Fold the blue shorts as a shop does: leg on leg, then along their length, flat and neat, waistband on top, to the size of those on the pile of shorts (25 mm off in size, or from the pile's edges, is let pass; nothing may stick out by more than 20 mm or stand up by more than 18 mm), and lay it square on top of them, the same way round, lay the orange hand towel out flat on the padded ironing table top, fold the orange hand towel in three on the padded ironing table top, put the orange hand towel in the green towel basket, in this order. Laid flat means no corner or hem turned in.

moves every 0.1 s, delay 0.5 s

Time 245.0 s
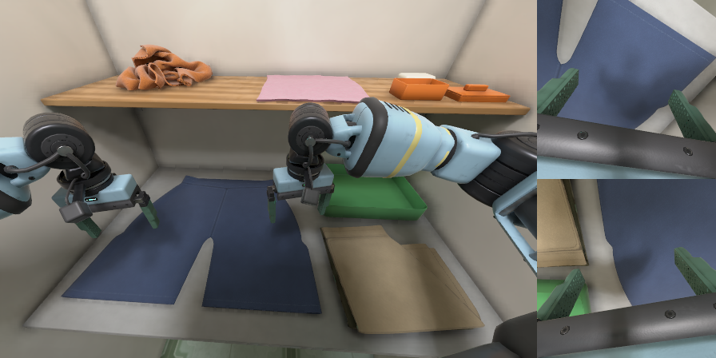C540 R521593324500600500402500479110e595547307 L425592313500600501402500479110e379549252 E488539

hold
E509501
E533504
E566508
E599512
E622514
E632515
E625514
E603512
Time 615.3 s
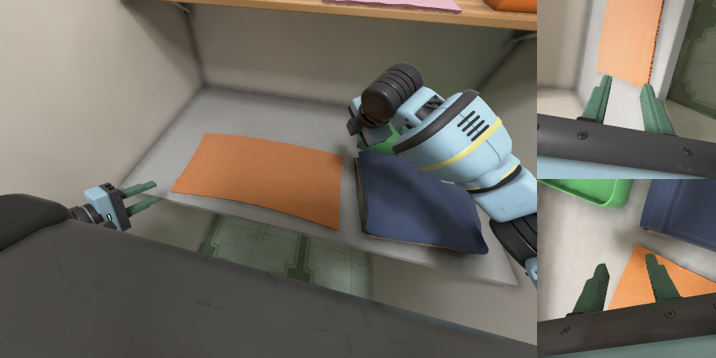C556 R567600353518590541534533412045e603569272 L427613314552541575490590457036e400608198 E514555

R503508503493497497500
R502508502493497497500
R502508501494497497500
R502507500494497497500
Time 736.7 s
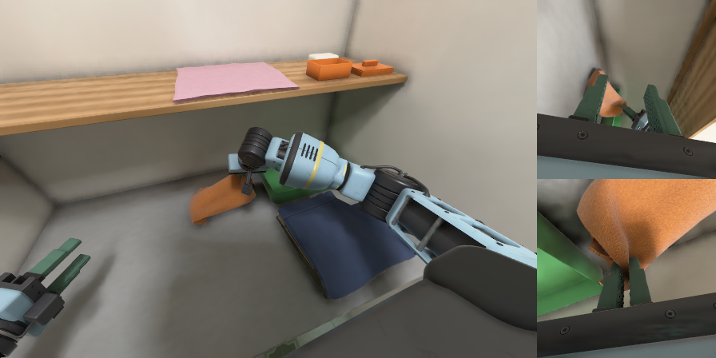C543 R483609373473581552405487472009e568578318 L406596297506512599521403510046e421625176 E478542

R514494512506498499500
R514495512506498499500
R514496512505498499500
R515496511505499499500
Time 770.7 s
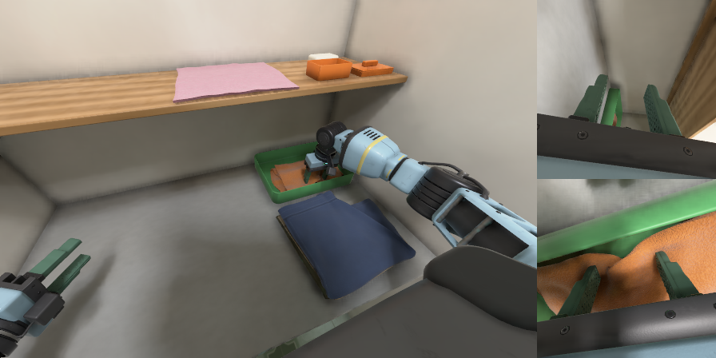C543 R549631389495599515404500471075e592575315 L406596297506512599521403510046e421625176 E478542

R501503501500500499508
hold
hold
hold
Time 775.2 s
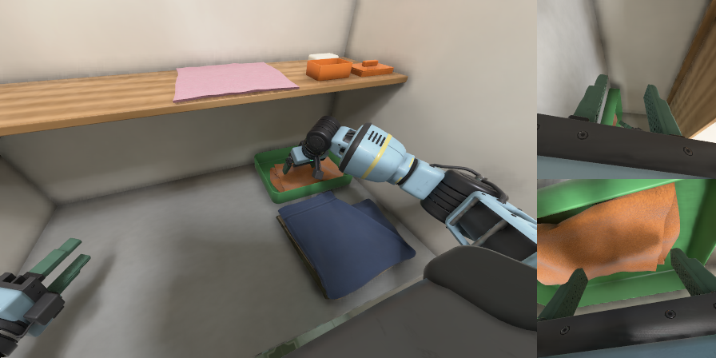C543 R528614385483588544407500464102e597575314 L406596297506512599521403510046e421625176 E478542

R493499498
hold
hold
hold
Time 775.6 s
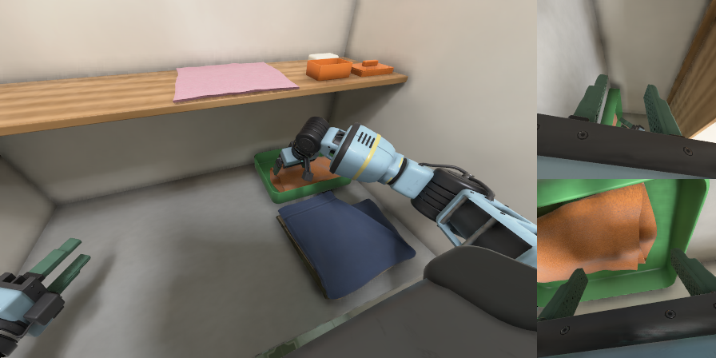C543 R520613383481587546408500461102e593576315 L406596297506512599521403510046e421625176 E478542

hold
R506501505500500500497
R511501510500501500494
R513501512
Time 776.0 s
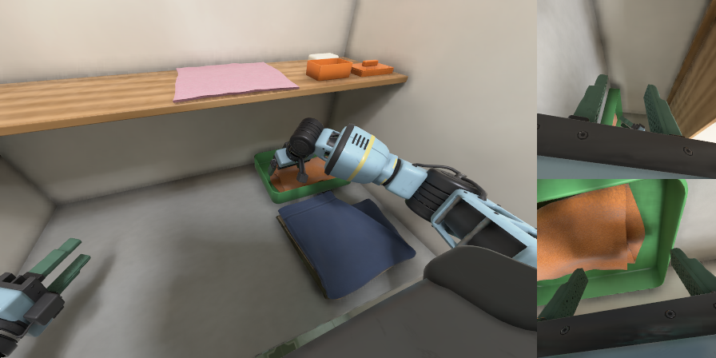C543 R517613382481587546408501460102e591576315 L406596297506512599521403510046e421625176 E478542

R514501513500500501497
R516501514
R516502514500501500497
R517502515
R517502516499501500496
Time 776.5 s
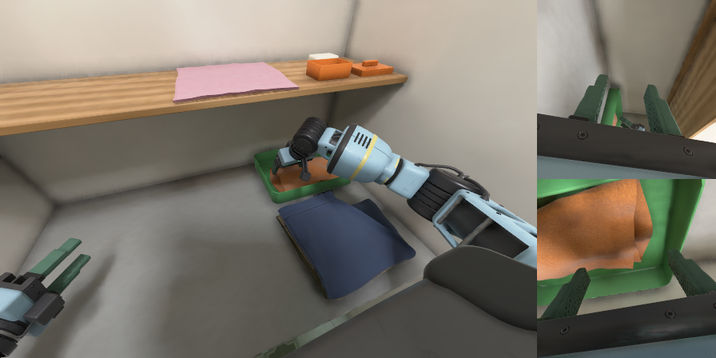C543 R521613385481587546408501461096e592575315 L406596297506512599521403510046e421625176 E478542

R518502516
R518503516499502500496
R519503516e500494502
R518503515498501500495
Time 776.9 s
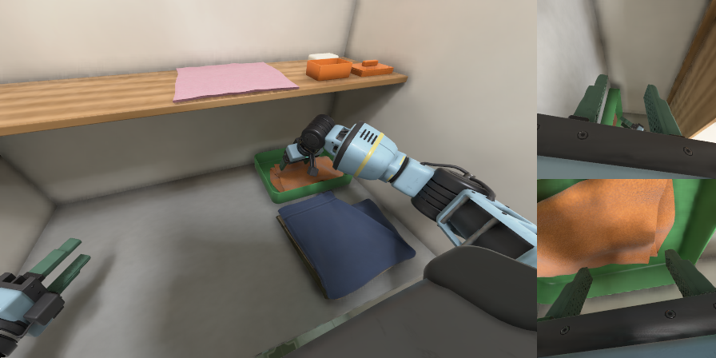C543 R528614392481587546408500462090e594575314 L406596297506512599521403510046e421625176 E478542

R520504516497502499500
R519506516497502498495
R519505516497502498500
R518504515496502499496
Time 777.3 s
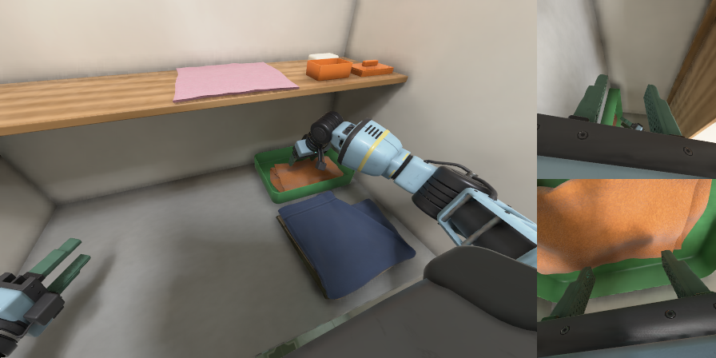C543 R536615399482588545407499463082e594573315 L406596297506512599521403510046e421625176 E478542

R516505512496502499500
R512506509496502498500
R508507506496502498500
R504507504496501498500
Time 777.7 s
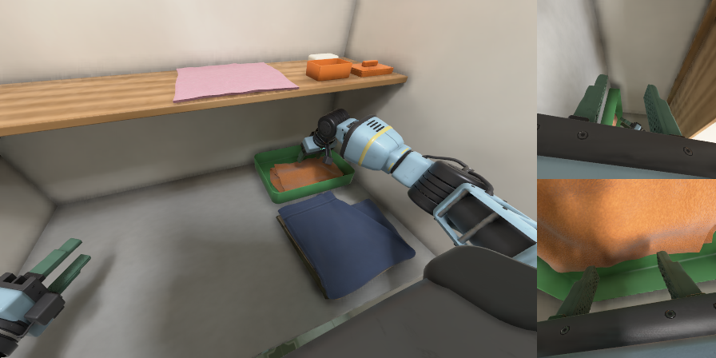C543 R545617406485590541406499466072e590572317 L406596297506512599521403510046e421625176 E478542

R503507502496501498500
R502508501496501498500
R501509501497500499500
R501509501497500499500
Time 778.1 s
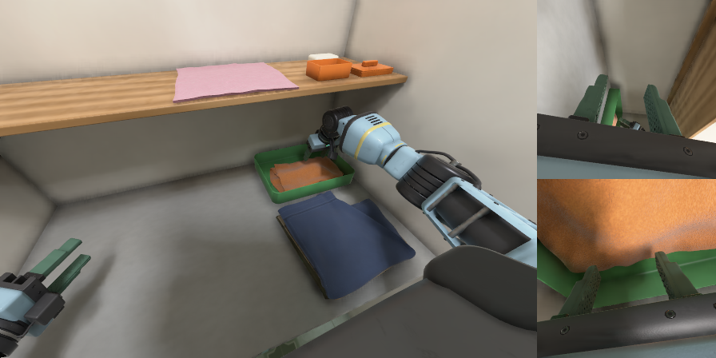C543 R550620411488593535405499469068e584570319 L406596297506512599521403510046e421625176 E478542

R502509500497501499500
R500508500497501499500
R501507500497500499500
R500506500498500499497
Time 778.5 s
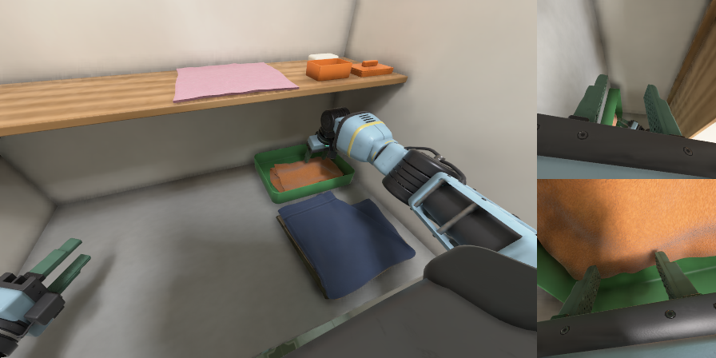C543 R551624411490595530405499469068e577568321 L406596297506512599521403510046e421625176 E478542

R500504500
hold
hold
hold
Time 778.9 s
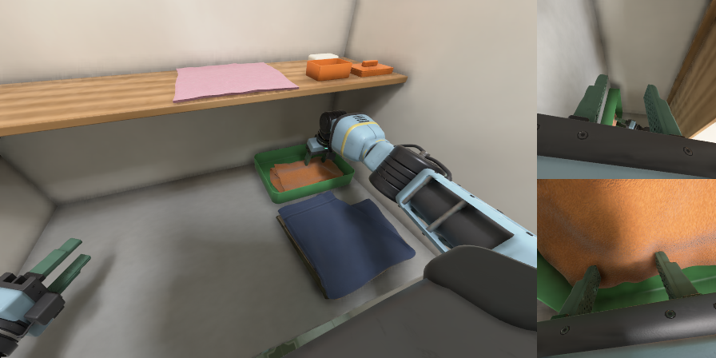C543 R551627411491596525405499470068e568566322 L406596297506512599521403510046e421625176 E478542

hold
hold
R501502500
R501503500500500499500
R500504499
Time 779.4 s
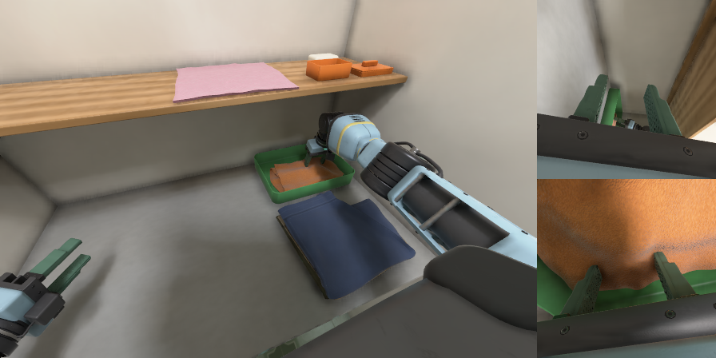C543 R551628411492597525405500470065e566565322 L406596297506512599521403510046e421625176 E478542

R500503500
R501504500
R499504500
R500505500
R500505500
R500500500
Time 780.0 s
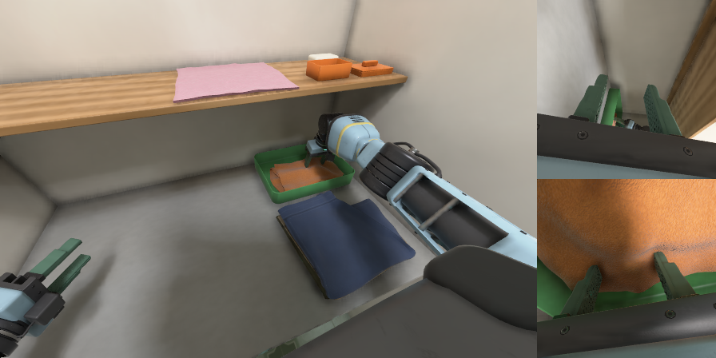C543 R552630411493597525405500470065e565565322 L406596297506512599521403510046e421625176 E478542

hold
hold
hold
hold
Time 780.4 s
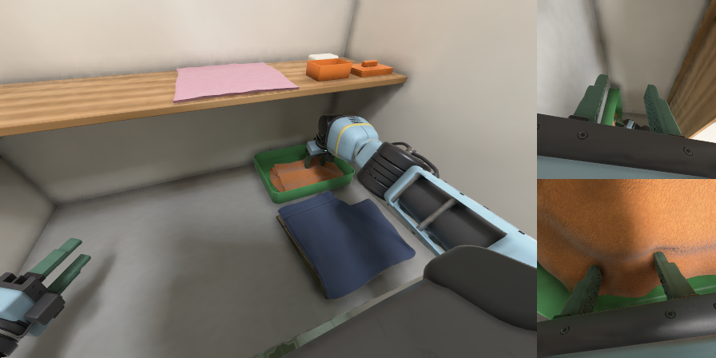C543 R552630411492597525405500470065e563565322 L406596297506512599521403510046e421625176 E478542

hold
R500502500501500500500
R500503500502500501500
R500503500504500501500
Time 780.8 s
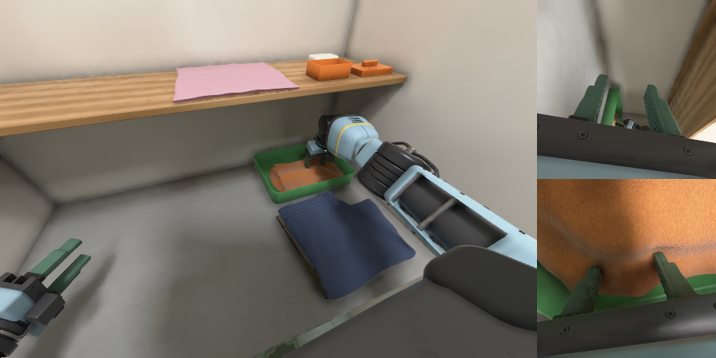C543 R552630411492597525405500470065e564565322 L406596297506512599521403510046e421625176 E478542

R500503500504500501500
R500503499503500501505
R499503499
R498503499501500500505
R497502499
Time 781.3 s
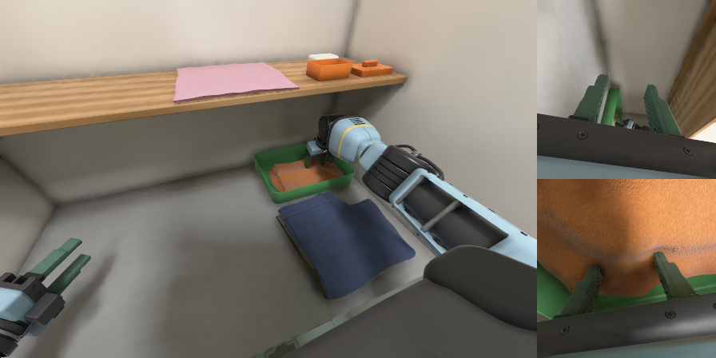C543 R551630411491596527405500470065e571569321 L406596297506512599521403510046e421625176 E478542

R497502499500500500505
R496503499
R496503499500500500505
R496502499
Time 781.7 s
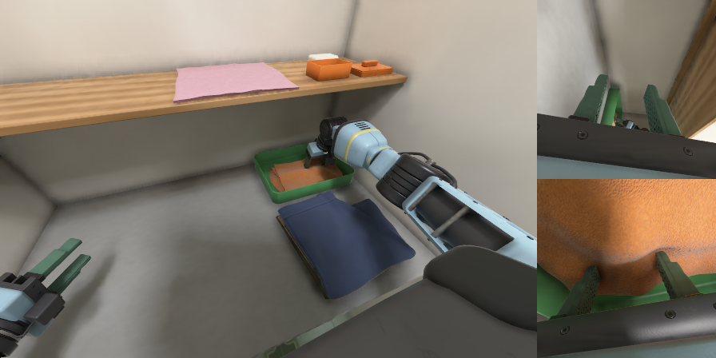C543 R551630411490595531404500470074e576571320 L406596297506512599521403510046e421625176 E478542

R497502499500500499505
R497503499
R497503499
hold
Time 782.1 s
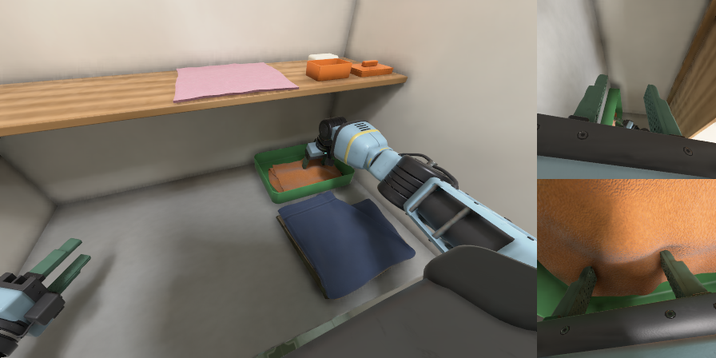C543 R550630411490594531404499471083e577572320 L406596297506512599521403510046e421625176 E478542

hold
hold
R499503500499500500500
R499504500499500502500
